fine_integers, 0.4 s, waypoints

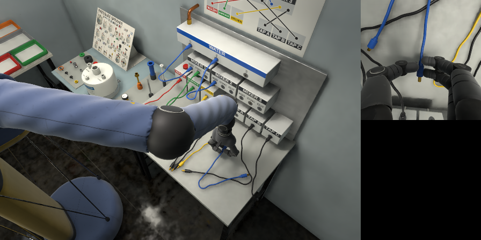R 768 -577 860, 7 2 -100, -21 98 0, 6, tips 0 -16 158, 15 10 161, -15 15 160. Base. Camera 255 -969 1961, 35 49 -80, 76 -64 -6
76753,-57677,86039,-3217,30562,162,618,0,-1606,15822,1517,998,16113,-1517,1524,16013,0,0,0

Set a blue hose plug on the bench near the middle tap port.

76766,-57678,85559,-3209,30556,160,0,0,-887,15464,1517,213,15662,-1517,854,15697,-1,0,-2
